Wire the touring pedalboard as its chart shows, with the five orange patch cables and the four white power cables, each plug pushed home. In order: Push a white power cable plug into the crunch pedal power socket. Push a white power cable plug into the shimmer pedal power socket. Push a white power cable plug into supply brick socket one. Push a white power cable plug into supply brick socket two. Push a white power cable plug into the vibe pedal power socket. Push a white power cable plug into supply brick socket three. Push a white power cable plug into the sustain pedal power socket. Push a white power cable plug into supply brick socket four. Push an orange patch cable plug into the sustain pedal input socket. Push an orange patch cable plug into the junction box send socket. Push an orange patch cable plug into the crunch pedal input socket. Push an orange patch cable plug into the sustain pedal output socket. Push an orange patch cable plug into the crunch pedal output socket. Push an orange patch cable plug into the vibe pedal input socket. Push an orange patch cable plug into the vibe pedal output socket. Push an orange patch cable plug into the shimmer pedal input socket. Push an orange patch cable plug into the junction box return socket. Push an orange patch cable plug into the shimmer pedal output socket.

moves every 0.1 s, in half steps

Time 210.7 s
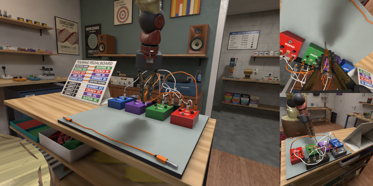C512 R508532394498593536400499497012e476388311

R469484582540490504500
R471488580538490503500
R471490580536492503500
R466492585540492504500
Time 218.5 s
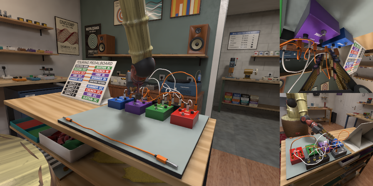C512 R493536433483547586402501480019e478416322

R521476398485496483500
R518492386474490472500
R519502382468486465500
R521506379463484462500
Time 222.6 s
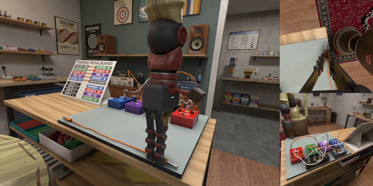C512 R516556329500600500436500423013e489390302

hold
hold
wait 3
R500488498
R500468498
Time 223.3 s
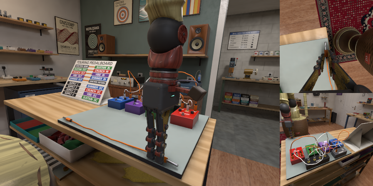C512 R516554329500600500436500423012e488390302

R500444498
R494430501502502500500
R476432527501508496500
R457444557498514492500
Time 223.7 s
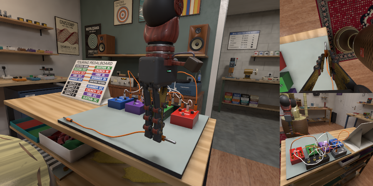C512 R514542331502600502434502425012e478382294

R443470585499522488500
R439492598502530483500
R437504601505534480500
R437502599510536481500e456512555
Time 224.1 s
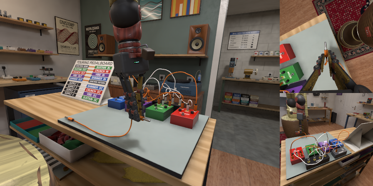C512 R500537353517599499419514443012e466382301

R437500599513536480500e454514555
R435500601515536480500e450520556
R433498602519538479500e447522553
R431492600524538479500e445522549
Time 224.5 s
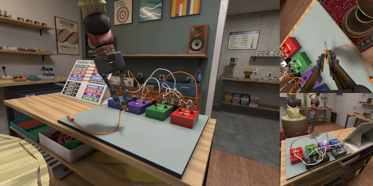C512 R488537372531595503411530465012e455386313

R430488598528538480500
R430488598530536480500
R430486598532536481500
R430482597535534485500
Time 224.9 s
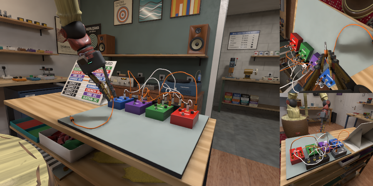C512 R470533397549587512413549502012e443391323

R434480597540534486500
R438478603542532487500
R458480610545530489500
R488482613547528490500
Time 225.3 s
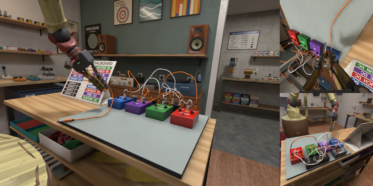C512 R459529420561576523422551538013e432400332

R520486610550526493500
R544486606550522495500
R556490599553520497500
R563492593553518499500
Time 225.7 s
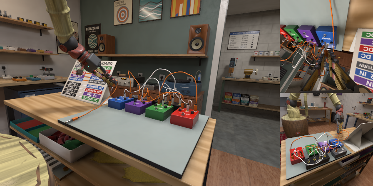C512 R467527443568563537433533567013e432410341

R571500583554516503500
R582506572553514505500
R588514560545508505500
R587516548534506504500
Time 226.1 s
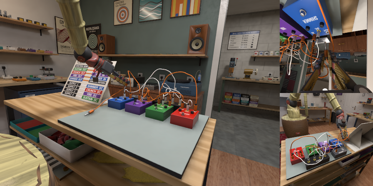C512 R484528459571550550440506580013e439420348

R577516536521504503500
R567514526511500501500
R550514516504498501500
R535516508
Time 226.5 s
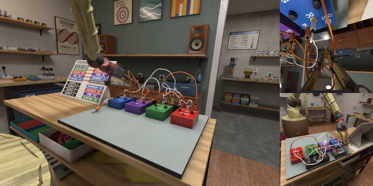C512 R495531465571547553440499580013e446426352

R521512501
R512510497
R503506495
R501504496
